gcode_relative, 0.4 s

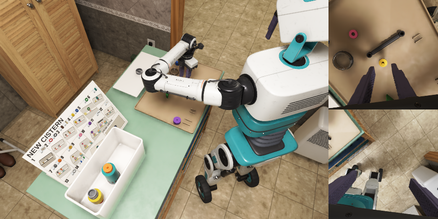R 335 -191 1179, 0 0 -100, 0 -100 0, 128. L 442 241 896, 0 0 -100, -93 -36 0, 40. Base. Camera -344 604 1849, 53 -16 -83, -30 -96 0

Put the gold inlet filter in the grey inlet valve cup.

T2 G91 G1 X0.0 Y-0.1 Z-6.0 A0.0 B0.0 C0.0 S29.5
